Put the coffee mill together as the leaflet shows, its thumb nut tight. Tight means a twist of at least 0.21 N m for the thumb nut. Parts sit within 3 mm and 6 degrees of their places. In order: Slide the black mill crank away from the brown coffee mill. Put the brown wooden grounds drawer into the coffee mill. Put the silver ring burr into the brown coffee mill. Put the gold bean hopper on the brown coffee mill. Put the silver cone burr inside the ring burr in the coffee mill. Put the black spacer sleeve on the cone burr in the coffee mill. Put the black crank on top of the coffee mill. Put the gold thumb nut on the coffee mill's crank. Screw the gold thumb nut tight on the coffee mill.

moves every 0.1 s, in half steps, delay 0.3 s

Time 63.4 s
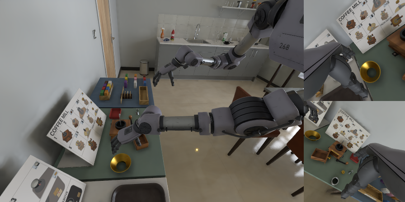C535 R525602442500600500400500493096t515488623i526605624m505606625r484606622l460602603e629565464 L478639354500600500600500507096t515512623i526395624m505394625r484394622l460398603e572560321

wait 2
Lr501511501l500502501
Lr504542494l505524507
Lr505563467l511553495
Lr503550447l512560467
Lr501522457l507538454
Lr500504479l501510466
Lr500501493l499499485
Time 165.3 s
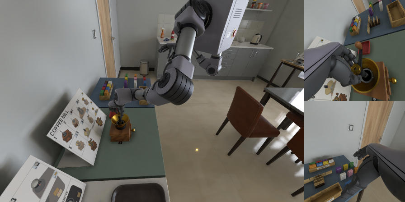C535 R534588562446582482436473572096t515488623i526605624m505606625r484606622l460602603e627593503 L458642414501600500564499423036t515478625i523428625m505428625r489460566l473463559e521552344

L496500501499382502500t500498500m500501500
L497500503499382502500t500495500i500503500m500504500
L498500500499382502500t500494500i500504500m500505500
L498500500498384500500t501500500m500505500
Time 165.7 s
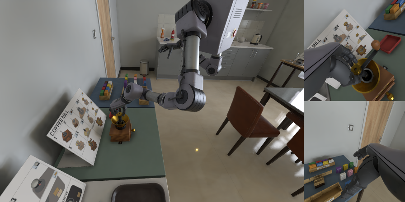C535 R534588562446582482436473572096t515488623i526605624m505606625r484606622l460602603e627593503 L457642414501600500599499488036t515478625i523428625m505428625r489460566l473463559e539570356

L498498499498382500500i500504500m500505500
L498498500498390500500i500504500m500503500
L500500500498400499500
L500500500498434499500t501486497i500503499m500505498r500500499l500500499
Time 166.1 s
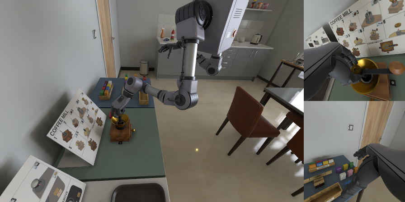C535 R534588562446582482436473572096t515488623i526605624m505606625r484606622l460602603e627593503 L457643414500600501572499569030t514477625i522431625m505433625r489460566l473463559e544587381

Lt502471491i499510497m500512495r500500497l500500498
L500500500498526499500t503465486i499514495m500517492l500500497
L500498500498570499500t502475491i499509497m500513494r500500497
L502498500500596500500t502475491i499509497m500515494r500500497l500500498
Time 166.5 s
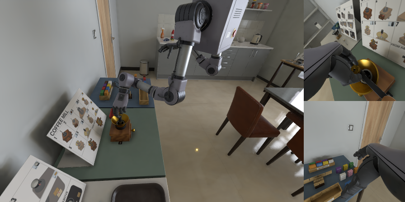C535 R533588563446582482436473572096t515488623i526605624m505606625r484606622l460602603e627593503 L457642414500600501522499598023t515474624i522436624m505435625r489460566l473463559e534592396

L501498498500610502500l500500498
L501498498500614502500t501478493i499508498m500512496r500500497l500500498
L501498496500620500500t500481494i500506498m500510496r500499497l500500498
L501498496500616500500t498485496i500504499m500508497l500499498
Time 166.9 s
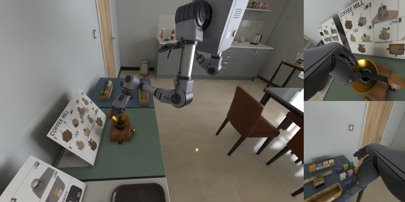C535 R534588563446582482436473572096t515488623i526605624m505606625r484606622l460602603e627593503 L457643414501600500569499573021t517472624i522437624m505436625r489460561l473463556e541590389

L501498496502618500500t497488497i500503500m500506498r500499498l500499498
L501498496502616500500t497489498i500502500r500499498l500499498
L501500496502612500500t497490498
L501500496502596500500t497491498i500502499m500505498r500499499l500499499
